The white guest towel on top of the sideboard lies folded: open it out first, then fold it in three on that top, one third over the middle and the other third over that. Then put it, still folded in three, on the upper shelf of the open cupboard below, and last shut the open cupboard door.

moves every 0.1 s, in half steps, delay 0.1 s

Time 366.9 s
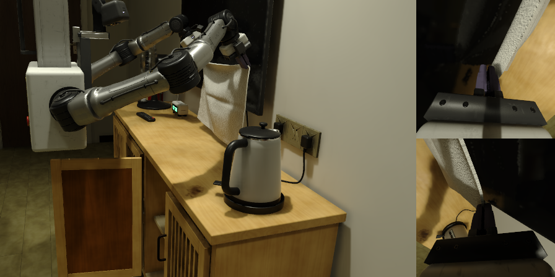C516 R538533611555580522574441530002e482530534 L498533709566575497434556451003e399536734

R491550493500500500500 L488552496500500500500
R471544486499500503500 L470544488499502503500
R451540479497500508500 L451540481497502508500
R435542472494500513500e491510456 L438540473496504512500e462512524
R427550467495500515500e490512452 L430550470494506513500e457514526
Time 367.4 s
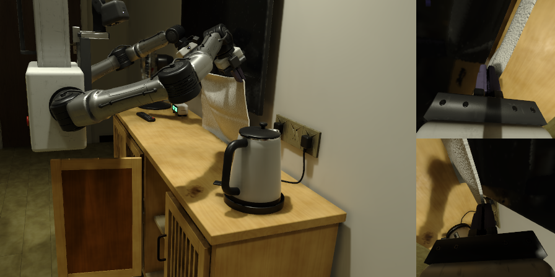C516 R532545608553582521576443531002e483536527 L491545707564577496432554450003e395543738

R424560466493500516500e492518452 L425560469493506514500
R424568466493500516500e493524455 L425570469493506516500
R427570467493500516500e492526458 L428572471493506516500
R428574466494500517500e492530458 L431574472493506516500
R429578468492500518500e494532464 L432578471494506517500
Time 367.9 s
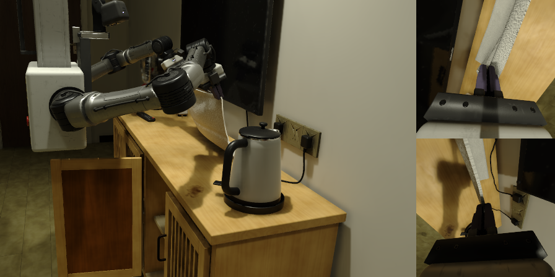C516 R512561600542589517582454534002e481541515 L473562699554584488423542452003e383549745

R431582467492500518500e493530466 L432580471494506517500
R432584469492500518500e492528469 L435584472492506518500
R434582468492500518500 L438582473491506516500
R436580469492498518500 L438580475493506516500
R439578471492498518500 L441580476494508517500
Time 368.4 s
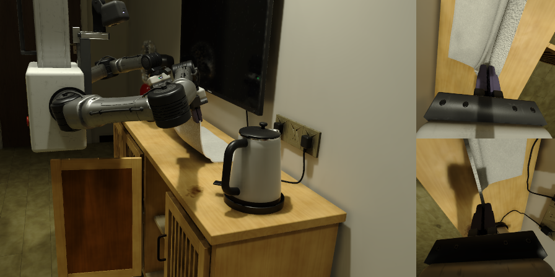C516 R495583592528595512588469536002e478549506 L456583692541589481416528454003e374557749

R440578472492500518500 L444578477494508517500
R442578474492500518500 L445578477493506516500
R442576474492500518500 L445576477493506516500e478524504
R445570475492500518500 L446570478493506516500e478522504
R449562475493500516500 L451558479493506516500e484520504
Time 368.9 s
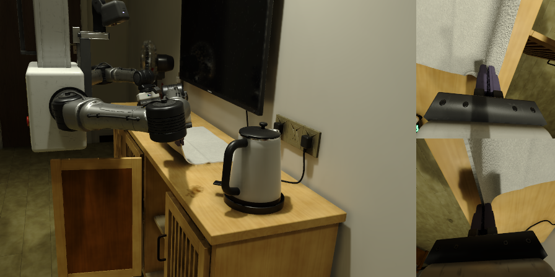C516 R479603585513599505592486538002e477558501 L441604686526593474410513458003e367565751

R454556477494500513500 L454552482495506515500e487518501
R458550480494500513500 L459546484494506513500
R465542484494500511500 L467536487496504510500
R474530489495500509500 L474526489497502508500
R486516493498500505500 L487514494
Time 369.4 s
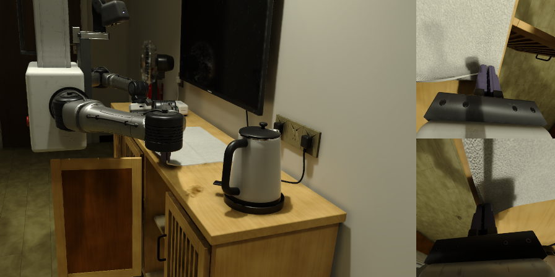C516 R468616580502600500592498538002e476565499 L430616681515594469408502461003e364570751

R495504498499500503527 L496504500499502503527
R500500500
hold
hold
hold
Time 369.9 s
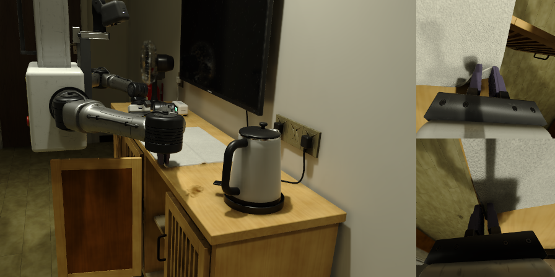C516 R467618579500600500592500538015e476566498 L429617681513594468407500462021e363570751

hold
hold
hold
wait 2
R500480500500506500500 L498480505503494503500
R500460500500512500500e498474494 L496460512507488508500
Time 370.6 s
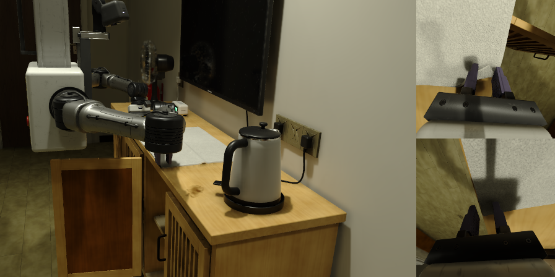C516 R467617579500600499593500538029e476566498 L429617681513594468408500462030e363570751

R501442502500520500500 L497442519513480510500
R499438507500526500500 L503440523515474511500
R495442526500532500500 L518446529516470509500
R491454547500534500500 L536458535517468506500e530466494
R488464567500534500500 L553466541517466506500
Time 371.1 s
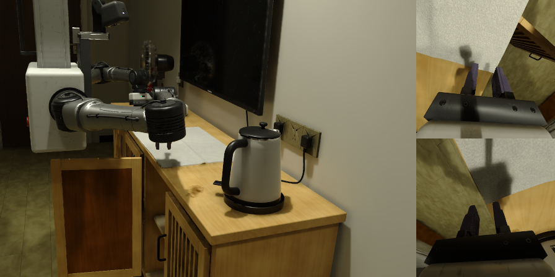C516 R466603583500600500599500516029e477559501 L431603687511598482418498443030e365564751

R483468582500534500500 L565470545515464505500
R479474592500534500500 L573476544514464503500
R475476598500534500500 L575478543513464501500
R472482602503536501500e522466614 L577484542512464502500
R468486603503536501500 L575488541509464501500
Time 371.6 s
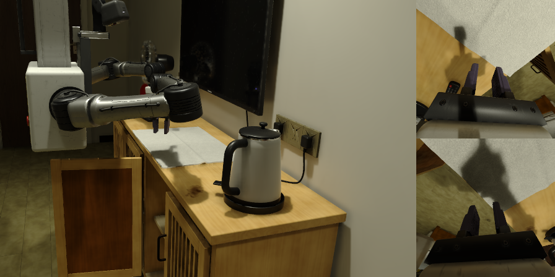C516 R461596606500600499599500485029e486550525 L448596698510599499441505420030e378558748

R465492600500538500500 L570494535504462499500e545484482
R461498597500538500500 L563498529501462497500e539490484
R457502597502538499500 L557502525500462496500
R457504597502538499500 L554508522500464494500
R458508594500538500500 L549512521498464490500
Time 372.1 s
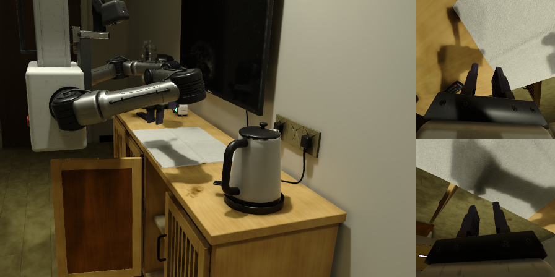C516 R451594632500600500588500452029e488544556 L466595706510599504471507404030e389556744

R459508596500536500500 L547512520497464488500
R455510598502536499500e467490601 L547514520497462488500
R455514598502536499500e460490600 L544516519497464488500
R455516598502536499500 L542518518497464488500
R455518598502534499500 L539520517498466490500
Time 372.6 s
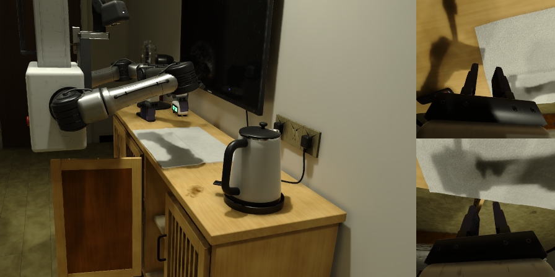C516 R440597657500600499567499426029e481541584 L478598711518598507505506400030e395558742

R456524595502532499500 L536526516499470492500
R458532590502528499500 L533532513497472493500e516508491
R460542583502526499500 L528538510497476493500
R463550575503522501500 L523542510497478493500
R471546561503518501500e459528555 L518540508496482495500
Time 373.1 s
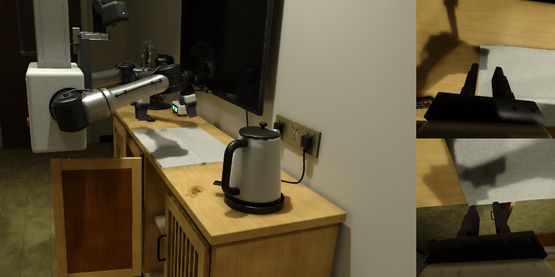C516 R428605681500600499545499411029e468546608 L487606715522597510531502405030e400561739

R479536545502512499500e465516542 L512532504497488497500
R491522525e479508523 L507518501
R499510507500502500500e496510506
Re502502499
hold
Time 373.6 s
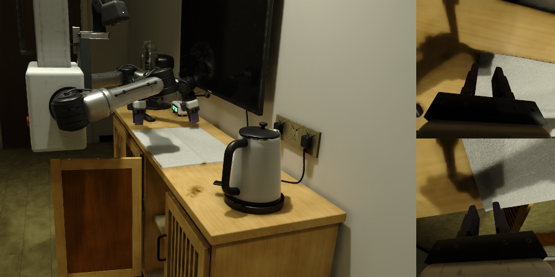C516 R424612689500600499538500407029e460551617 L489612716523597510538500407030e401564739

R501504502 L501502502
R495524504 L493522509
R490546506 L486540514
R491548504 L487544510
R496536501 L493532505
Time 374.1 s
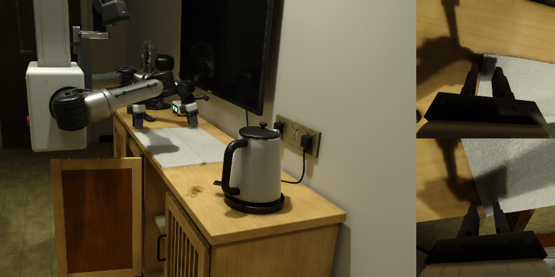C516 R423618690500600499538500408029e460554618 L487617718524597510538500407030e400566739

R502518499 L500516500
hold
hold
R499504498500500500492 L500506500500498500492
hold
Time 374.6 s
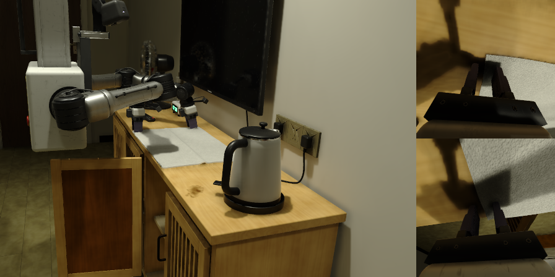C516 R423621690500600499538499407029e460556619 L487620718524597509538500407029e399568740

R501504497502500499492 L500506500500500500492
hold
L498506501503500501492
R498504501501500502492
L496506501502500499493
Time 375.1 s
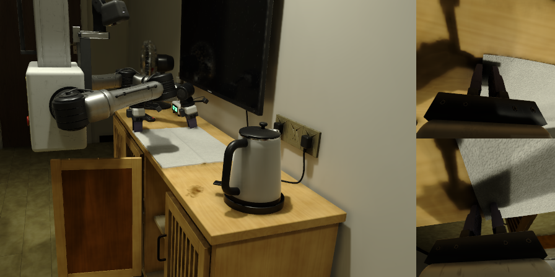C516 R423621690500600500538500407017e460556619 L487620718524597509538499407016e399568740

R498504501500500500494 L496506501500500500500
L497506503501500502497
R498506501500500500497
L498508501501500502497
R497506499500500500497
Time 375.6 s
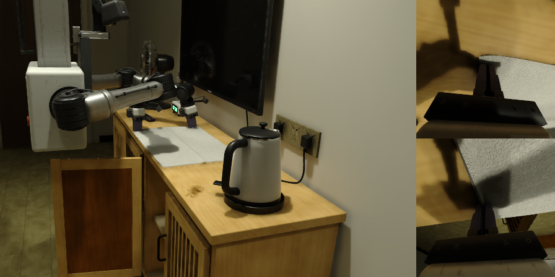C516 R423620690500600500538500407004e460556619 L487620718524597509538499407003e399568740

hold
hold
R501490493503500501500 L500490496502500499500
R505468485 L505472485503500501500
R512446470505500502500 L513450469504500500500
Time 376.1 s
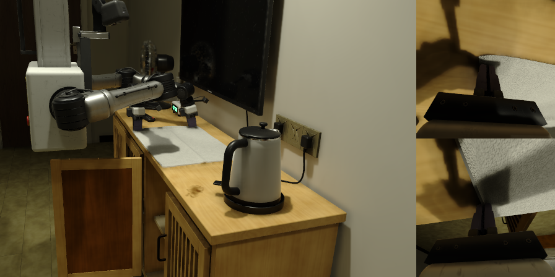C516 R424618689500600501538501407002e460556618 L487618717524597510538500407003e399568740

R519430456508498503500e539452448 L522434457505500502500
R528426441511500506500e553452427 L530428441508500503500
R532432429514500507500e557456415 L535434430510500504500
R535444419516500507500e560470403 L535444421510500504500
R534454413516500507500e559480395 L538452416510500504500
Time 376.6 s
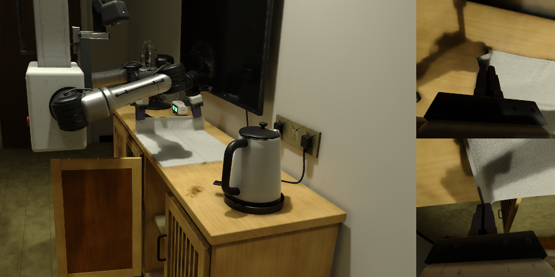C516 R430601675496599511538511408002e471545603 L494602703521596516538507408003e409560733

R535464411516500509500e556492387 L538462412513500506500
R537472410516500509500e551500380 L539472409513500506500
R538488407516500509500e545514376 L541488408513500506500
R538504407516500509500e540524372 L539506409512500504500
R537522410516500509500 L539522409512500504500
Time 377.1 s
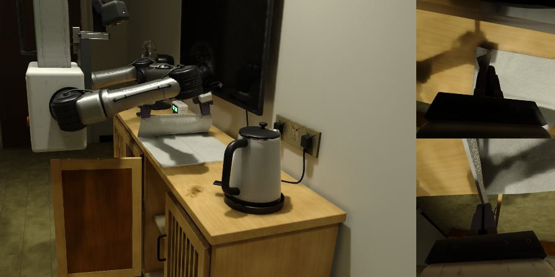C516 R439594651490596526537528411002e485543573 L504595680516595526537519409003e426553715

R534534413516500509500 L536532412512500504500
R531542421516500509500 L533540420512500504500e546514415
R528542429514500507500 L530542430510500503500e539516420
R526542440511500506500 L526542440508500503500e531520427
R522544448510500504500 L522542448508500503500
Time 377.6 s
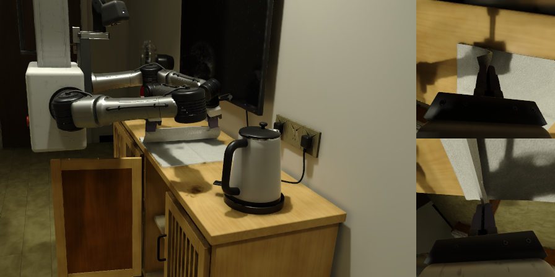C516 R448603630484590539534543416002e490555541 L512604658513593535537528411003e439556692

R518548454510500503500 L521546455507500501500
R516548459508500503500 L518550458507502501500
R512544470506500504500 L512546470
R507536480 L510536481503500501500
R503522492 L504520494
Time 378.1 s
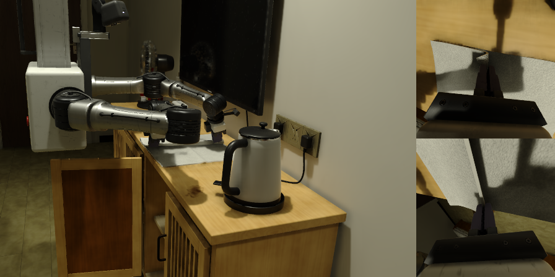C516 R452614620481587545533549419002e487567522 L516615648511591540536533413003e445563677

R502508499502500499527 L502506499502500499527
hold
hold
hold
hold
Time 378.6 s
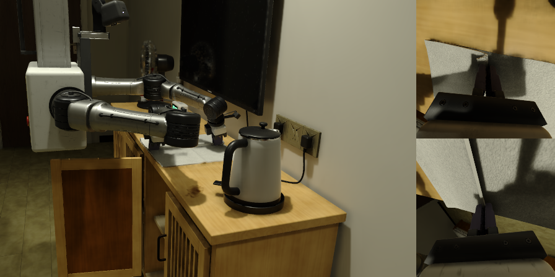C516 R452617619481587546533550420009e486569520 L517617647511591540536534413010e445565675

hold
hold
hold
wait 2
R503478492 L504478490
R509454479498500501500 L508454482498500501500
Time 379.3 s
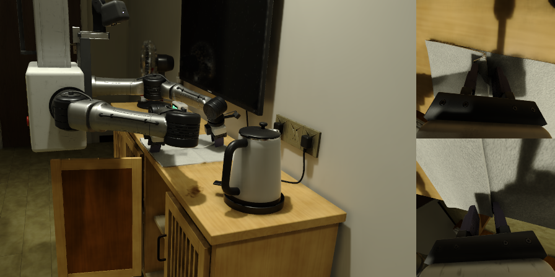C516 R452617619481586547533550420029e486569520 L517617647511591540536534413030e445565675

R523436454490500497500e483450457 L502434482493500499500
R534434435482498492500e476442451 L492430490488500496500
R540442428474498489500e474444452 L482438498481500495500
R541456430467500487500 L476454499476498494500e483472554
R544464431464500484500 L471462497474498495500
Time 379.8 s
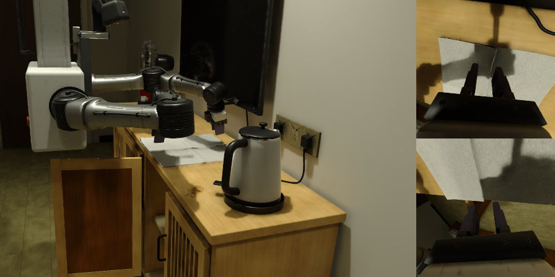C516 R459603606485592536535539415029e482557510 L516602644513594533536526411030e444557678

R545470430462500485500 L467466494474500495500
R552474425462500485500 L460468490473500498500
R563478425465500484500 L449470486474498500500
R579486434478500487500 L432476471481498506500
R593494448488500492500 L416482456487500511500
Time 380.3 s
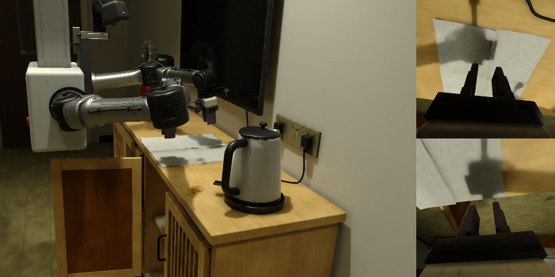C516 R471595588498600506538506408029e477550503 L506593642517598510538503408030e439554693

R605500467497502493500e490506480 L407488440491500514500e494494511
R613500485502500488500e499502496 L408492436491500516500e498492501
R617500501503500486500e508500514 L408494431493500516500
R617502512505500485500 L412496425495500515500
R611504525505500485500 L424500416496500512500
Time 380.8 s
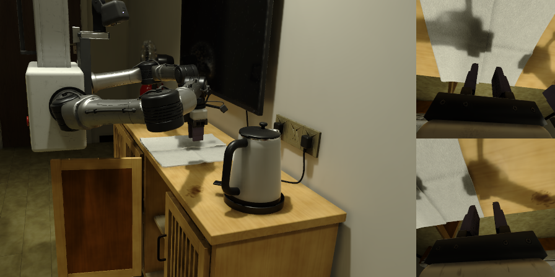C516 R498594580506600503538500408029e475551500 L483590628506600501538499408030e437553696

R603508537507500484500 L437506407
R588516549506500483500 L456520401
R572526557506500483500e528508554 L475534398
R557534561505500485500e527508556 L490544399
R548540561504500490500e524512555 L497550400
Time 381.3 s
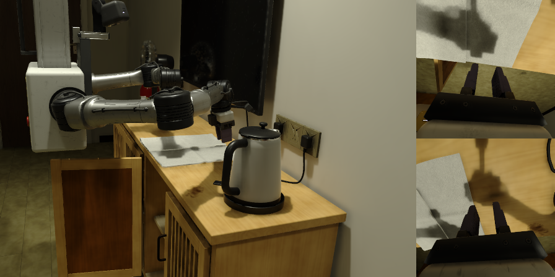C516 R523597590519598508538500408029e482553511 L468593604500600500538500408030e443554681

R542548557503500492500e523518558 L503560404
R534554553 L506564413
R523552542 L508562432
R514542531 L507550454
R507524519 L506528476
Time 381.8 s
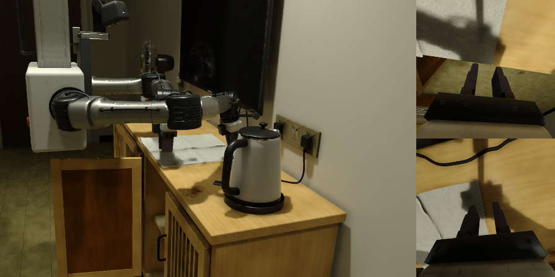C516 R532608603524597510538500408029e487558525 L469608581500600500538500408030e447562659

L503510492
R501502502
hold
L500500500
hold
R505512507 L503512503
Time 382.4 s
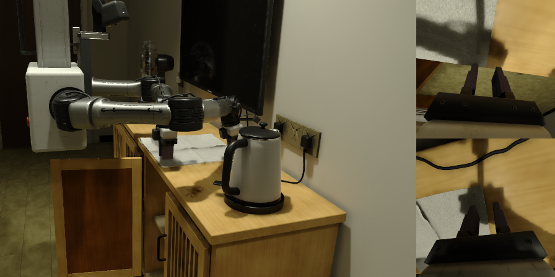C516 R533611606524597510538500408029e488559527 L469612578500600500538500408030e447565656

R516532517 L512536508
R516544519 L513548512e501522508
R509540512 L507542508e501514504
R501526504 L503526503e498510501
R499512498
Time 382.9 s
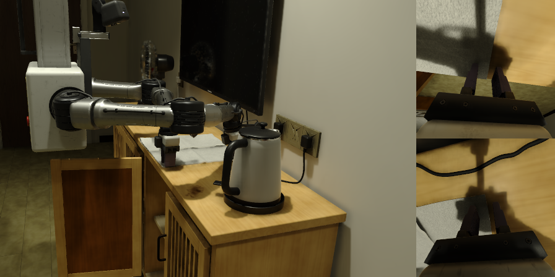C516 R536619609524597510538500408029e489563531 L471620580500600500538500408030e447568657

L499502498
hold
R499506498498500501492 L497502499500500500492
hold
hold
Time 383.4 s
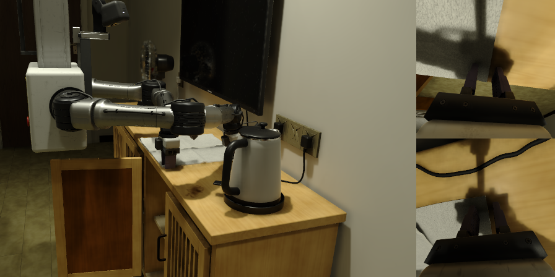C516 R536620609524597510538500408029e489564531 L472621579500600500538500408030e447569657

R499506498500500500492
R499506496500500500492 L499502498498500501492
R500506496497500499492
R500506496497500499494 L499502498500500500492
R499506496500500500496
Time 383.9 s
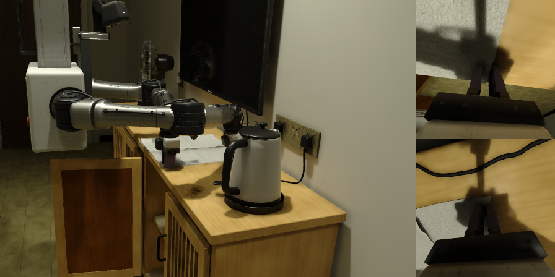C516 R536619609524597510538500408007e489564531 L472621579500600500538500408013e447569657

R499506496500500500497 L499502498500500500497
hold
L497504499498500501497
hold
R499508496498502501497
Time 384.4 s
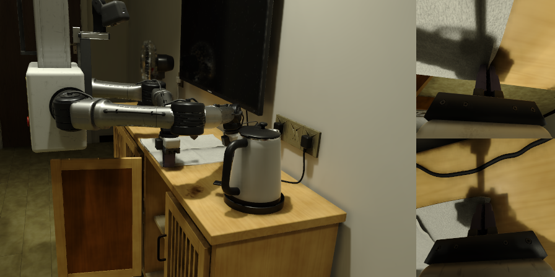C516 R536619609524597511539501408004e489564531 L472621580500600500538500408004e447569657

hold
hold
hold
R495490504497500499500 L495484504499500498500
R492470512 L492464512497500499500
R486446529497500497500e501462523 L486444529495500498500
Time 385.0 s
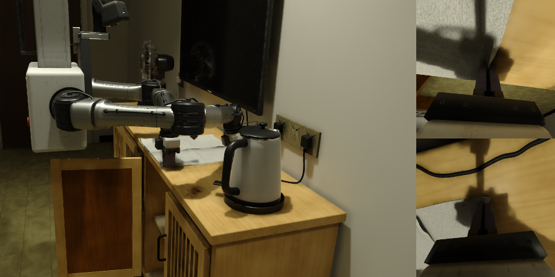C516 R536619609524597509538500407003e489563532 L471620580500600500538500408004e447568658

R481432544495500498500 L481432544492500497500
R474428560492500497500 L474428560490500496500
R466432567490500497500 L466432567485500495500
R462442573490500496500 L461442574485500495500e477476604
R460452578490500496500 L458452579484500493500
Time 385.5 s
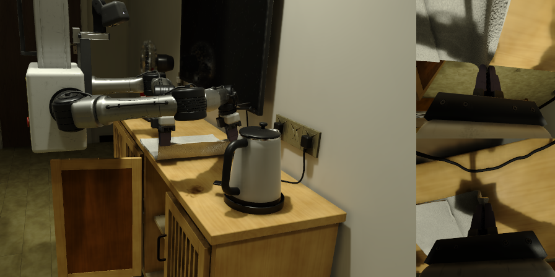C516 R530603621526596504538494408003e490554542 L466603592504600491538490408004e445561675

R459460581487500494500 L458460584483500494500
R459470585487500494500 L457470586483500494500
R460486589487500494500 L458486590483500494500
R460502589487500494500e476492602 L461504591480502493500
R461520586487500494500e472500604 L462522588480502493500
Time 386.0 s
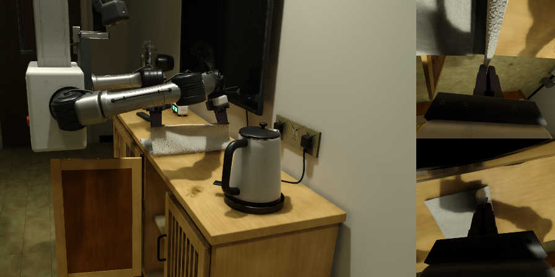C516 R520593643530595494537482409003e488547566 L455593614510597476537474411004e435561704

R463530586489500494500e469512601 L461532586483500494500
R466538578490500496500e468522592 L465538579484500493500
R471540568491500495500 L470542570485500495500
R475540557491500495500 L475542557488500496500
R479542551492498497500 L479542549490500496500
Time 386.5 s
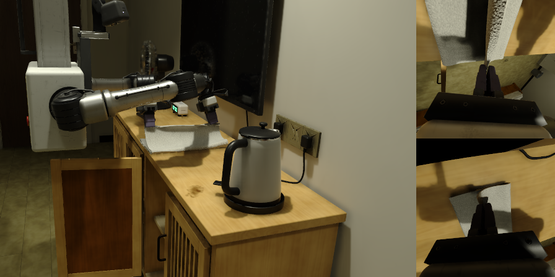C516 R511601664534593485536472411003e480551591 L446601636516591462535458416004e413574730

R481546544495498498500 L481544544490500496500
R483548539495500498500 L482548542490500497500
R488546529495500498500 L487546531493500499500
R490536519497500497500 L492536518497500497500
R497520508 L499520507e485504506
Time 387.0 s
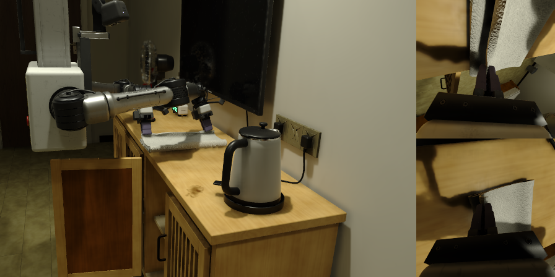C516 R506613675536591480536466413003e472560606 L441613647518587454533451420004e396584740

R501506502500500500527 L501508502500500500526
hold
hold
R500500500
hold
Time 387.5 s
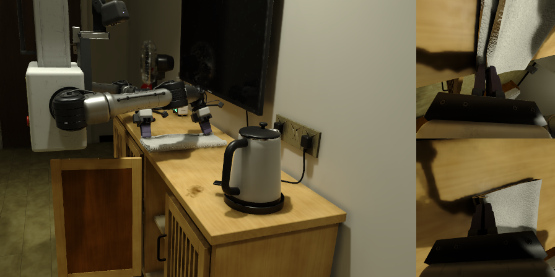C516 R506615676536591479536466413003e471561607 L441616648519587454533450420011e394584741

hold
hold
hold
hold
hold
R496478510 L497476508
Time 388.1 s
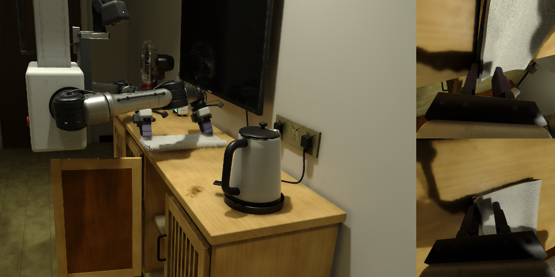C516 R506615676536591479536466413030e471561607 L441616648519587454533450420030e394584741

R491454516500498500520 L492454518
R490436508504494505500e501458491 L486438540510500503500
R491436488507488508500e521450461 L478436558521500509500
R493446471511482511500 L478444558529500512500
R489460461512480515500 L481460550534500515500
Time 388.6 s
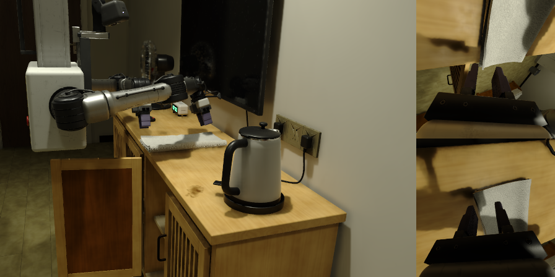C516 R504604678535592483541469414041e472554605 L438604656517590460534457417030e390575744

R485468457514476518500 L482468548536500516500
R483474457514474518500 L481472550536500516500
R478478455511472517500 L480472553535500516500
R473482453509468518500 L479472556532500515492
R466490453504464516500 L475470557523500510500
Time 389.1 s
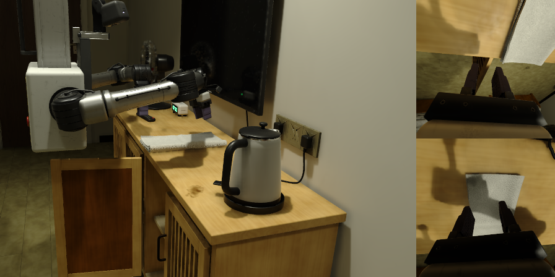C516 R500595667523597501562486423050e482549585 L433595669505599489538488408030e390563744

R460496454500464515500e518498443 L474468558
R451500459496464512500 L470468555505500502492
R448500461494464511500 L466470550
R446502461491462510500 L465472542500500500493
R447502463491462510500 L466476539500500500500
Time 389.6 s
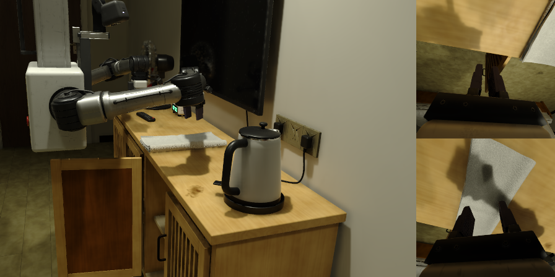C516 R489594656511599506584494447050e487549571 L426587684500600500538500408016e379559748

R445502464491462510500 L467478535
R445502466491462510500 L468480534
R445500466492462507500 L469482532
R445500466493462505500e502496484 L471484529
R446504468497462503500e502496484 L472486526500500500503
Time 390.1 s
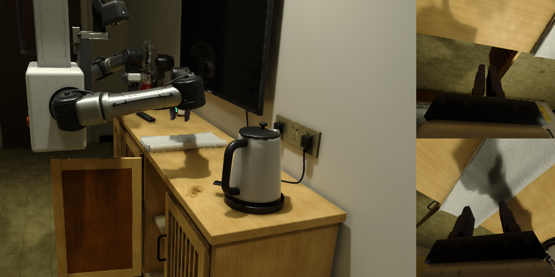C516 R474594646502600501598499479050e488550565 L417581693500600500538500407007e364558751

R447508469499462503500 L475488525500500500503
R450516471499462503500 L479488523500500500503
R452526472498462501500 L483490522501500502503
R453536474500462500500 L484492519501500502496
R455540475500462500500 L485494517
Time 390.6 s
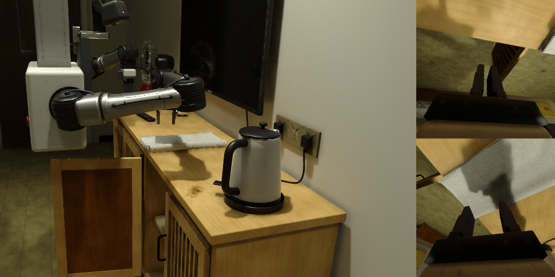C516 R461597638500600500599500514050e489552562 L411578700500600500538500407010e354558752

R463536478498468501500 L488494513
R473528485498476501500 L493496509
R484516493500488500500
hold
hold
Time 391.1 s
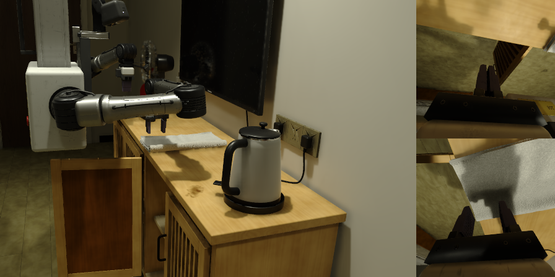C516 R452605634500600500593500538050e490557561 L409577703500600500538500407002e350559752

hold
R498514505
R497532508
R496546510
R496552510e501526513
